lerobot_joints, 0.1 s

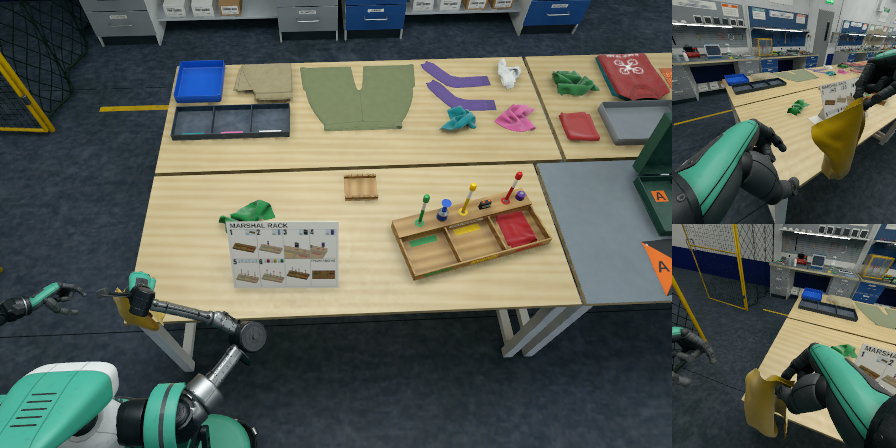R joints 82 40 -43 126 70 -94 84, 423 -27 383, 0 50 -87, 100 0 0, 0, tips 15 42 123, 17 54 124, 7 45 63, -10 43 56, -22 42 51. L joints 100 87 -78 129 110 -47 37, 422 158 327, -8 -63 -77, -97 24 -9, 27, tips 15 -18 124, 15 -76 125, 6 -44 74, -10 -40 66, -21 -39 60. Torso joints 257. Base. Camera -204 -635 1725, 53 -3 -84, -5 -100 0
{"right_j1.pos": 82.5, "right_j2.pos": 39.8, "right_j3.pos": -42.5, "right_j4.pos": 126.3, "right_j5.pos": 70.0, "right_j6.pos": -94.3, "right_j7.pos": 84.1, "right_grip.pos": 0, "right_thumb_x.pos": 15.2, "right_thumb_y.pos": 42.3, "right_thumb_z.pos": 122.6, "right_index_x.pos": 16.6, "right_index_y.pos": 53.8, "right_index_z.pos": 124.4, "right_middle_x.pos": 6.7, "right_middle_y.pos": 45.1, "right_middle_z.pos": 63.1, "right_ring_x.pos": -9.7, "right_ring_y.pos": 42.6, "right_ring_z.pos": 55.9, "right_little_x.pos": -21.8, "right_little_y.pos": 41.6, "right_little_z.pos": 51.1, "left_j1.pos": 99.9, "left_j2.pos": 87.2, "left_j3.pos": -78.1, "left_j4.pos": 128.5, "left_j5.pos": 110.2, "left_j6.pos": -46.8, "left_j7.pos": 37.2, "left_grip.pos": 28, "left_thumb_x.pos": 14.9, "left_thumb_y.pos": -17.8, "left_thumb_z.pos": 124.0, "left_index_x.pos": 15.3, "left_index_y.pos": -75.8, "left_index_z.pos": 125.3, "left_middle_x.pos": 6.1, "left_middle_y.pos": -44.0, "left_middle_z.pos": 74.5, "left_ring_x.pos": -10.0, "left_ring_y.pos": -40.3, "left_ring_z.pos": 65.9, "left_little_x.pos": -21.4, "left_little_y.pos": -39.3, "left_little_z.pos": 59.5, "t1.pos": 257.2, "forward.pos": 0.0, "left.pos": 0.0, "turn_left.pos": 0.0}

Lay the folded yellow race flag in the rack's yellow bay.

{"right_j1.pos": 82.5, "right_j2.pos": 39.8, "right_j3.pos": -42.5, "right_j4.pos": 126.3, "right_j5.pos": 70.0, "right_j6.pos": -94.3, "right_j7.pos": 84.1, "right_grip.pos": 0, "right_thumb_x.pos": 20.3, "right_thumb_y.pos": 73.7, "right_thumb_z.pos": 104.9, "right_index_x.pos": 23.4, "right_index_y.pos": 23.1, "right_index_z.pos": 105.3, "right_middle_x.pos": 6.6, "right_middle_y.pos": 45.1, "right_middle_z.pos": 63.0, "right_ring_x.pos": -10.7, "right_ring_y.pos": 42.5, "right_ring_z.pos": 56.1, "right_little_x.pos": -21.4, "right_little_y.pos": 41.4, "right_little_z.pos": 51.7, "left_j1.pos": 98.7, "left_j2.pos": 89.3, "left_j3.pos": -78.8, "left_j4.pos": 131.7, "left_j5.pos": 103.8, "left_j6.pos": -44.3, "left_j7.pos": 49.4, "left_grip.pos": 28, "left_thumb_x.pos": 15.0, "left_thumb_y.pos": -18.2, "left_thumb_z.pos": 124.0, "left_index_x.pos": 15.3, "left_index_y.pos": -75.9, "left_index_z.pos": 125.3, "left_middle_x.pos": 6.1, "left_middle_y.pos": -44.0, "left_middle_z.pos": 74.5, "left_ring_x.pos": -10.0, "left_ring_y.pos": -40.4, "left_ring_z.pos": 65.2, "left_little_x.pos": -21.2, "left_little_y.pos": -39.5, "left_little_z.pos": 59.0, "t1.pos": 257.2, "forward.pos": 0.0, "left.pos": 0.0, "turn_left.pos": 0.0}
